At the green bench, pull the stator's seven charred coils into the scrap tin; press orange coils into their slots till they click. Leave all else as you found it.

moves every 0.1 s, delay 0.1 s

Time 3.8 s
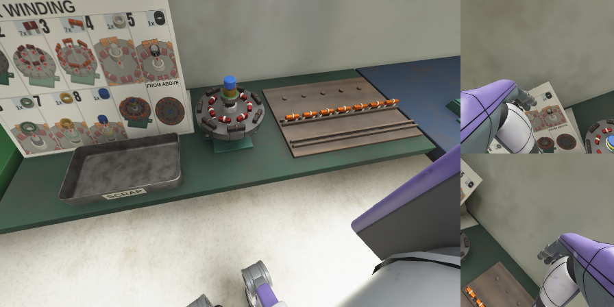C556 R565511342500600500454500589096t515488623i521606624m504606625r487607622e614517287 L476505321500600500546500411096t515512623i521394624m504394625r487393622e430493266 E473556

hold
Lm500502500
Li498500500m500519499r500511501
Li496500500m500544485r500542494
Li495500500m502555462r502563467
Lm502540457r503550448
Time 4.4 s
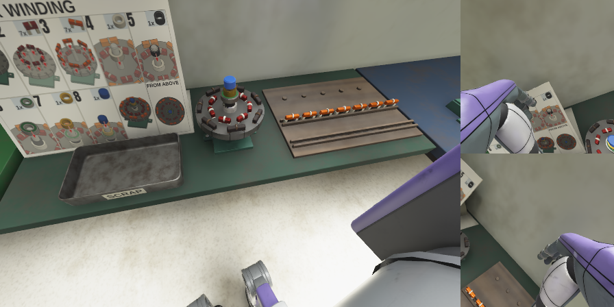C556 R565511342500600500454500589096t515488623i521606624m504606625r487607622e614517287 L477505321500600500546500411076t515512623i517395624m505448598r488451601e430493266 E473556

Li498500500m502516470r502522457
Lm501504488r501502478
Lm500501494r500500492
Lm500500495r500500496
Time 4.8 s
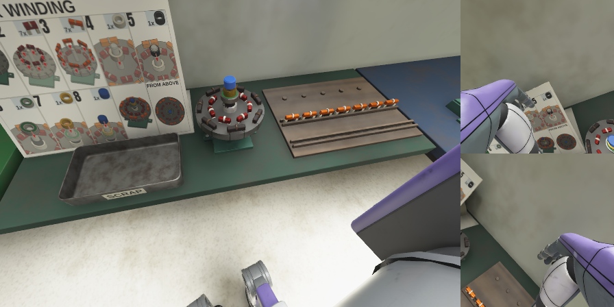C556 R565511342500600500454500589096t515488623i521606624m504606625r487607622e614517287 L477505321500600500546500411072t515512623i515395624m506457578r490460568e430493266 E473556

Rm500498500 Lr500500498
Ri498500500m500481499r500489501
Ri496500500m500456485r500458494
Ri495500500m502446462r502437467
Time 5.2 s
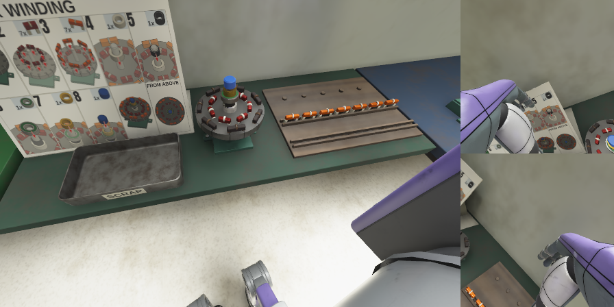C556 R565511342500600500454500589085t515488623i518605624m504571617r487576620e614517287 L477505321500600500546500411072t515512623i515394624m506456574r490460566e430493266 E473556

Rm502460457r503450448
Ri498500500m502483470r502479458
Rr501497480
Rm500499494r500499493
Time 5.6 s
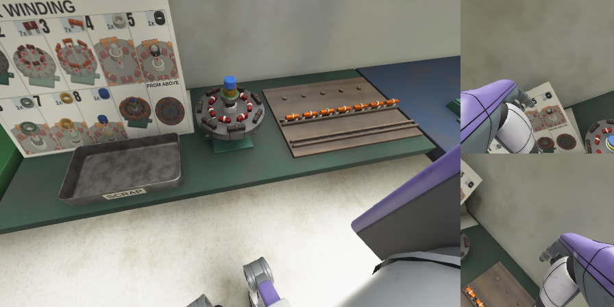C556 R565511342500600500454500589071t515488623i515605624m506543578r490540570e614517287 L477505321500600500546500411072t515512623i515394624m506456574r490460566e430493266 E473556

Rm500500495r500500495
B496499494
B485496480
B471492462
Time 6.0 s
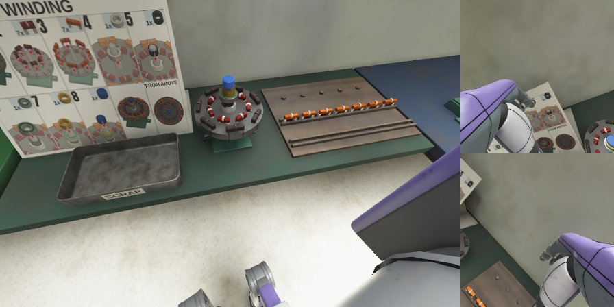C556 R565511342501600500454501589072t515488623i515606624m506543574r490540566e615517286 L477505321501600499546499411072t515512623i515394624m506456574r490460566e431492265 E473556

B459489448
B452488439
B453489440
B461490449
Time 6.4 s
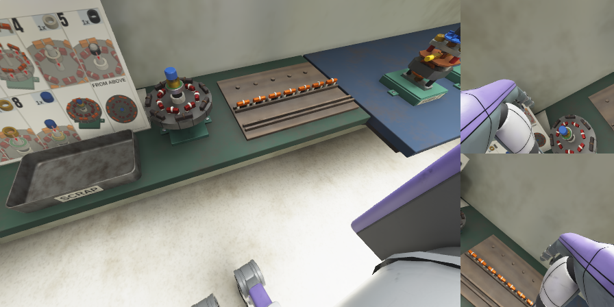C556 R565511342500600500454500589072t515488623i515606624m506543574r490540566e613517287 L477505320500600500546500411072t515512623i515394624m506456574r490460566e429493267 E473556

B472493462
B485496480
hold
hold
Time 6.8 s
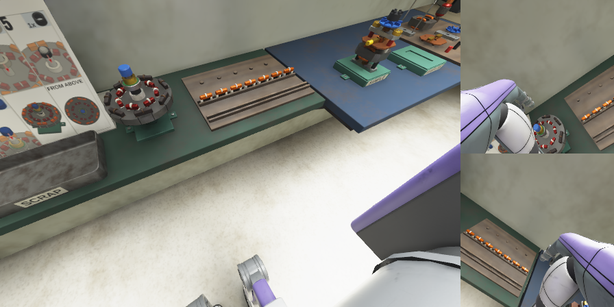C556 R565511342500600500454500589072t515488623i515606624m506543574r490540566e614517287 L476505320500600500546500411072t515512623i515394624m506456574r490460566e430493266 E473556

hold
hold
hold
hold
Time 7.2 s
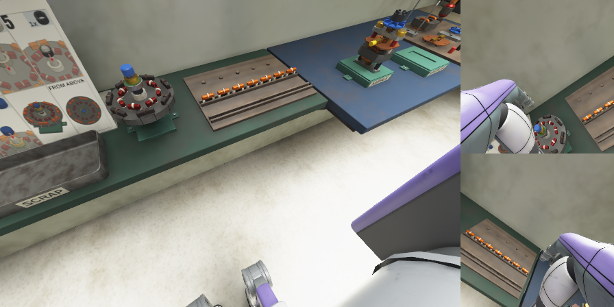C556 R565511342500600500454500589072t515488623i515606624m506543574r490540566e614517287 L477505321500600500546500411072t515512623i515394624m506456574r490460566e430493266 E473556

hold
E504497
E523486
E552468
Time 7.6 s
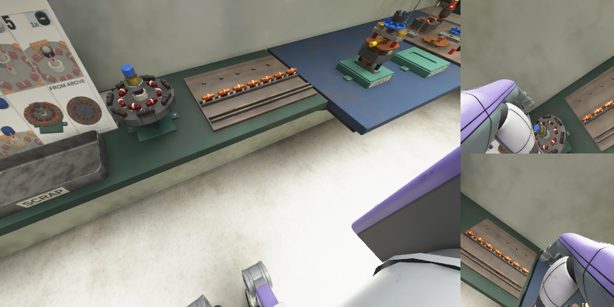C555 R568511340500600500456500590072t515488623i515606624m506543574r490540566e615517284 L479505321500600500544500410072t515512623i515394624m506456574r490460566e431493268 E474555

E578453
E587447
E573456
hold
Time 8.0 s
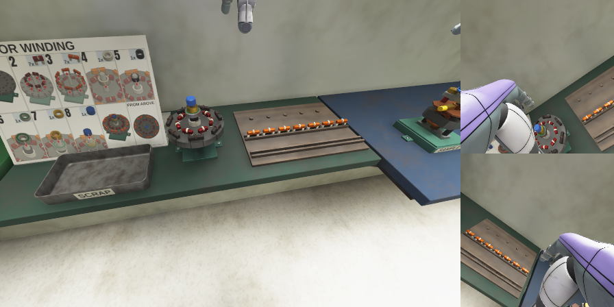C544 R600515309500600500488500599072t515488623i515606624m506543574r490540566e626521241 L509509320500600500512500401072t515512623i515394624m506456574r490460566e446497286 E493543

hold
hold
hold
hold
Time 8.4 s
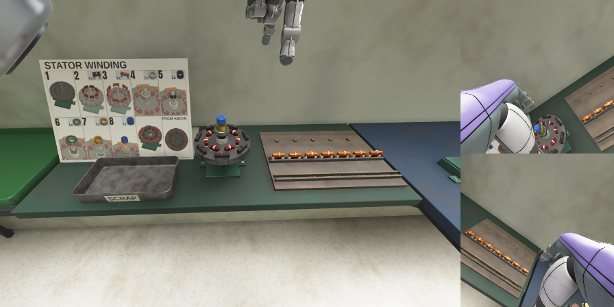C541 R605516302500600500495500600072t515488623i515606624m506543574r490540566e627522231 L516510319500600500505500400072t515512623i515394624m506456574r490460566e451498289 E497541

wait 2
L499505506500502500500t500496501i500504501e495498499
L499511514500505500500t500490502i500509502e489499499
L496520525500512500500t500489501i500511501e479502499
L493527534500520500500t500487500i500513500e472507500
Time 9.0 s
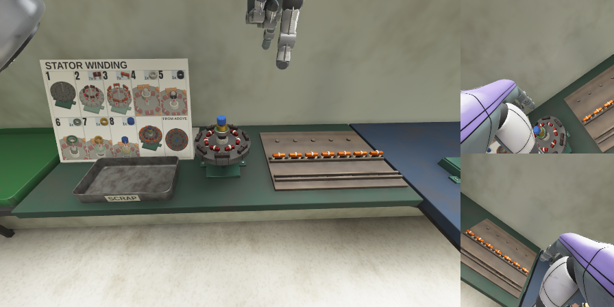C541 R605516302500600500495500600072t515488623i515606624m506543574r490540566e627522232 L515514323500600500499500400062t515505625i515401625m506456574r490460566e446498289 E497541

L492529537500527499500t500490500i500511500e472519504
L494529536500531499500t500489500i500512500e477529507
L496529533500531499500t500488500i500512500e486531508
L497529530500531500500t500489500i500512500e492530507
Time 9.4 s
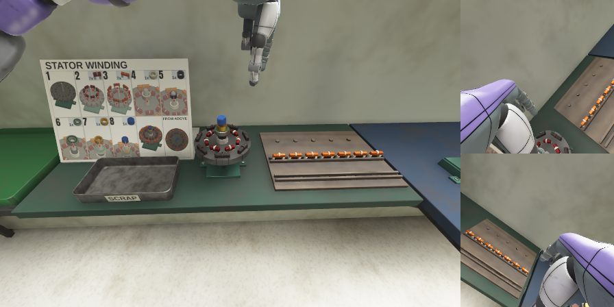C541 R605516302500600500495500600072t515488623i515606624m506543574r490540566e627522231 L513527340500600499455499411036t515489625i515419625m506456574r490460566e438507291 E497541

L496531528501532500500t500490500i500512500e496530507
L496532524501532499500t500491500i500512500
L497536520500531499500t500491500i500511500
L499542517500531499500t500490500i500505500
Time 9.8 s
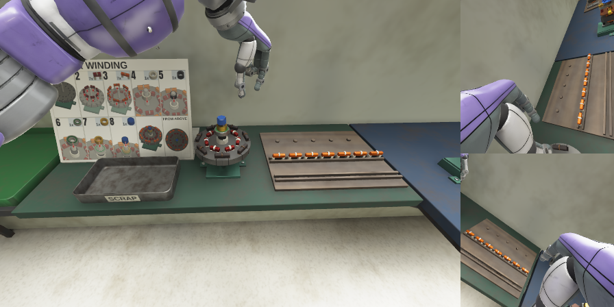C541 R605516302500600500495500600072t515488623i515606624m506543574r490540566e627522231 L511539349500600499423499436019t515479625i515432626m506456574r490460566e438520294 E497541

L500546513500529500500t500497499i500505499
L501547510501524500500t501483495i502518494m500500498r500500498
L501539505501515500500t500496500i500502500m500500501r500500501
L500528501501507500500t500492498i501506498m500500499r500500499
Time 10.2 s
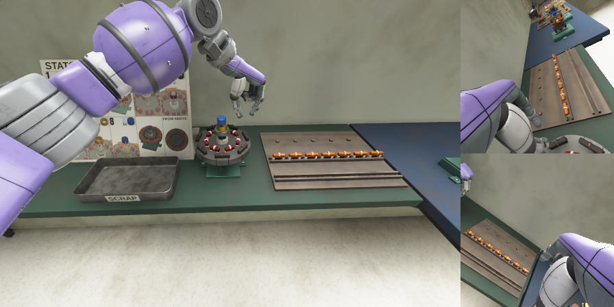C541 R605516302500600500495500600072t515488623i515606624m506543574r490540566e627522231 L511559354500600499405500470000t516466622i517446623m506456573r490460565e443532295 E497541

L499513499t502483494i503514494m500500497r500499498
L499504500t500501501i500498501m500500501r500500501
Lt499508503i498489504m500500502r500500502
hold
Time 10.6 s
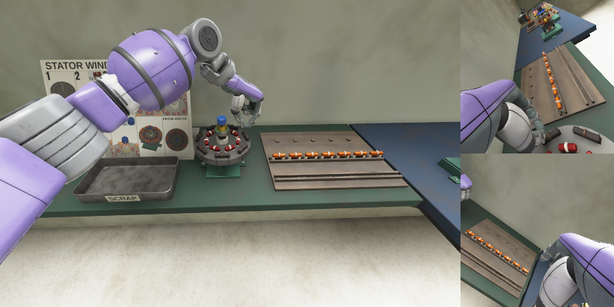C541 R605516302500600500495500600072t515488623i515606624m506543574r490540566e627522231 L511564355500600500404500474000t516464623i517444624m506456574r490460566e443534295 E497541

L500501499i498495501
L500505496
L500510494e492503499
L500512496
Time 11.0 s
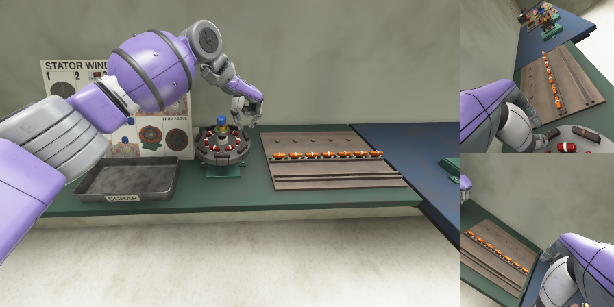C541 R605516302500600500495500600072t515488623i515606624m506543574r490540566e627522231 L511566353500600500404500473006t515468624i515439625m506456574r490460566e441535295 E497541

L500512498t500496500i500503500
L500510499t500494500i501505500
L499506499
Lt501499500i500502500
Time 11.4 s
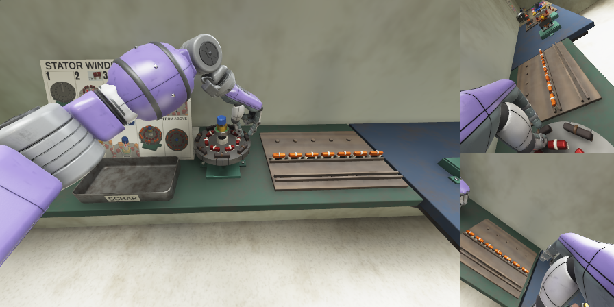C541 R605516302500600500495500600072t515488623i515606624m506543574r490540566e627522231 L511570353500600500404500473001t514465625i516441626m506456574r490460566e440537295 E497541

Lt502489496i502513495m500500498r500500498
Lt504478490i505525488m500500497r500500497
L500502500t505470486i507532483m500500497r500500497
L499500500m500500497r500500497
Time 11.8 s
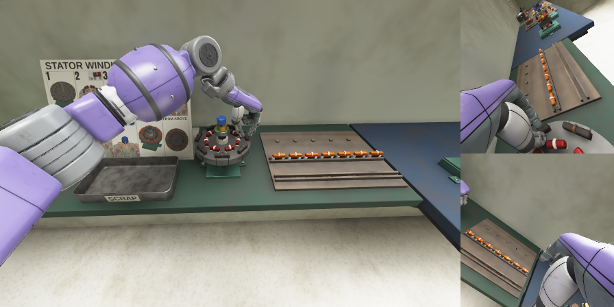C541 R605516302500600500495500600072t515488623i515606624m506543574r490540566e627522231 L511570353500600500404500473000t514463624i516442625m506456572r490460564e440537295 E497541

L499499499m500500497r500500497
L499497499m500500497r500500497
L499494499m500500497r500500497
L499488499
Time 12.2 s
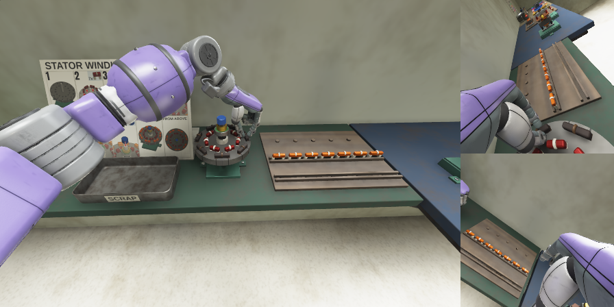C541 R605516302500600500495500600072t515488623i515606624m506543574r490540566e627522231 L511570352500600500404500473000t514462624i516442625m506456569r490459560e440537294 E497541

L499480499500500500500i506531484m500500497r500499497
L498465498500499500500
L498455498t504478491i505525489m500500497r500499498
L492448497500497500500t502486495i502517494m500500497r500499498
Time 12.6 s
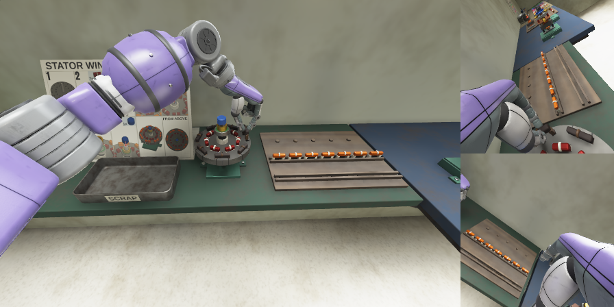C541 R605516302500600500495500600072t515488623i515606624m506543574r490540566e627522231 L510559352500600500404500473000t514462624i516442625m506456565r490459557e441530295 E497541

L483449495500496500500t502488496i502515495
L468464491500495500500i503515494m500499498r500499499e474482494
L456484489499494500500t503485494i503517493e460496489
L446504488499493500500e449508484
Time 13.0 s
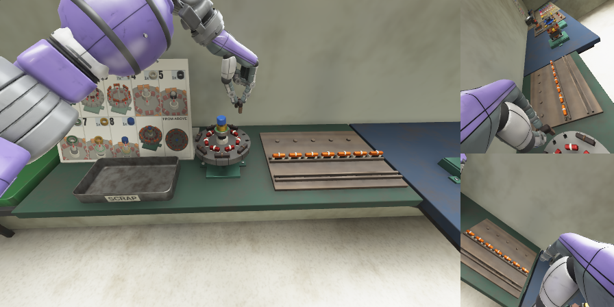C541 R605516302500600500495500600072t515488623i515606624m506543574r490540566e627522231 L501542349500600500406500466000t514464624i516442626m507455563r490457555e430523292 E497541

L442519487500493500500t503481493i503519492
L442528486499493500500t503478491i504522490
L443530486499493500500t504475490i505524489
L446535487499493500500t504472488i505527487
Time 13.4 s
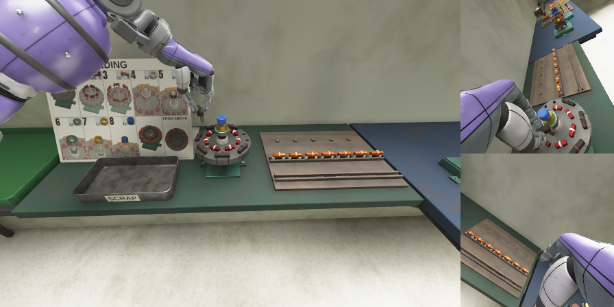C541 R605516302500600500495500600072t515488623i515606624m506543574r490540566e627522231 L476549343500600500410500456000t515464624i517443625m507454562r490457555e408532281 E497541

L450539488500494500500t505470485i506530484e461518466
L457545489499494501500t504473488i505527487
L466549490499495501500t504481493i504519492r500499500
L479551494499497500500t503487496i503514495
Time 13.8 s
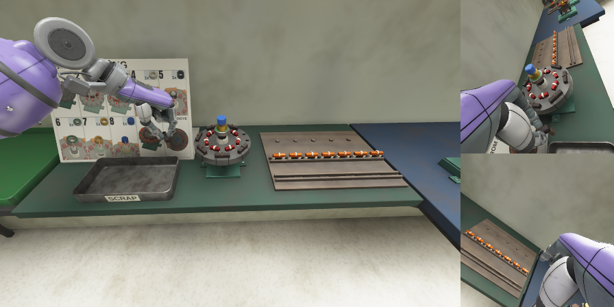C541 R605516302500600500495500600072t515488623i515606624m506543574r490540566e627522231 L455570337499600500415499447000t514463624i519442626m507455562r490457555e394540268 E497541

L491549498500498500500t502490497i500511496
L498539500t501497499i496504498r500501500
L500526500t501500500i499500500
L501511500t501501500i499499500
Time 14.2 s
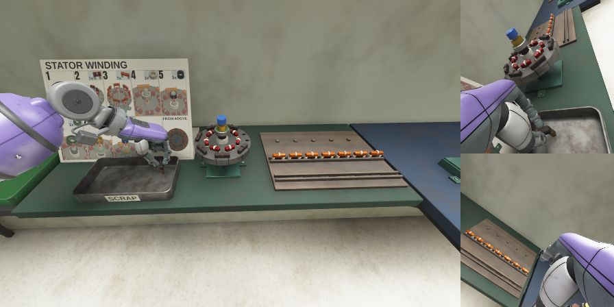C541 R605516302500600500495500600072t515488623i515606624m506543574r490540566e627522231 L452587337500600499416499446002t514465624i517441626m507455562r490457555e392547264 E497541

Lt501501500i500499500
Lt500502499i499498499
L500500500t500506499i499495499m500500502r500500502
Lt501507500i499493500m500503504r500501505
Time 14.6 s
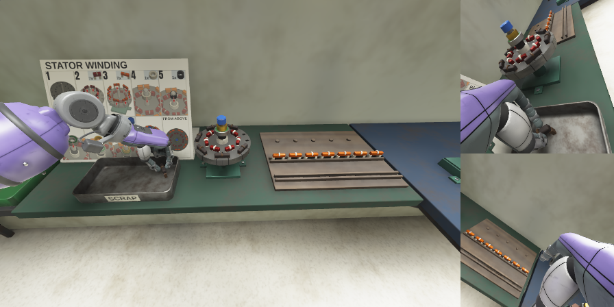C541 R605516302500600500495500600072t515488623i515606624m506543574r490540566e627522231 L452587337500600500416499446006t514467624i517438625m507455563r490457556e392547264 E497541

Li499495501m500501504r500501506
L500498500m500502508r500501505
L500494500t500498501i499501500m500500509r500501506
L500484500t500498500i500503499
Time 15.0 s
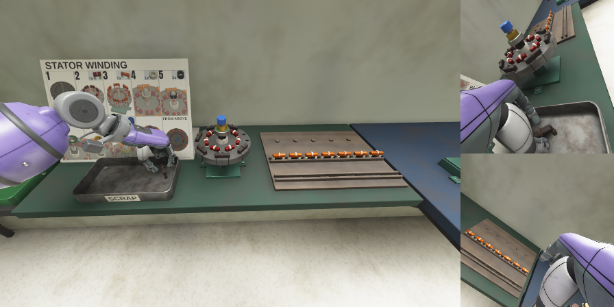C541 R605516302500600500495500600072t515488623i515606624m506543574r490540566e627522231 L452587337499600500416499446013t515473624i516433626m507457570r490459562e392547264 E497541

L500473501500499500500t501488497i501512496m500499501r500501502e499487503
L507460501500497500500t500497500i500504500m500499501r500500501e501481507
L518451501500495500500t501491498i501508498m500500499r500500499
L535456501500493500500t502482494i503516494m500500497r500500497
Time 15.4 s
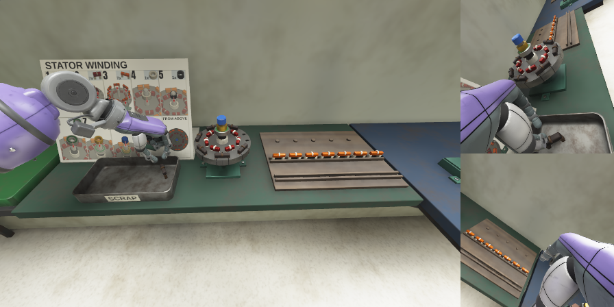C541 R605516302500600500495500600072t515488623i515606624m506543574r490540566e627522231 L454573337500600500418500443002t516466623i516440624m507456574r490460566e394540267 E497541

L551469501500493500500t499503501i499497501m499500501r500500501
L555482501500494500500i498491503
L551490502500495500500m500500502r500500502
L533502501500497500500e517497514
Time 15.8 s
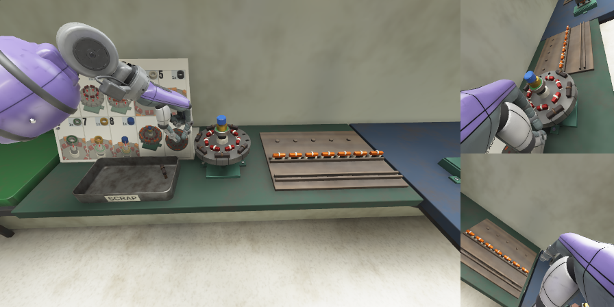C541 R605516302500600500495500600072t515488623i515606624m506543574r490540566e627522231 L478561338499600499424499435004t515467624i516439625m506456575r490460566e404536279 E497541

L515511499
L505510499
hold
hold
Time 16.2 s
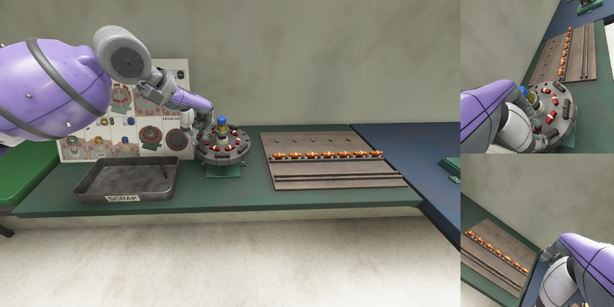C541 R605516302500600500495500600072t515488623i515606624m506543574r490540566e627522231 L482564338499600500425499434006t515468624i515439625m506456574r490460566e406537280 E497541

hold
hold
hold
L499504499
L499509499
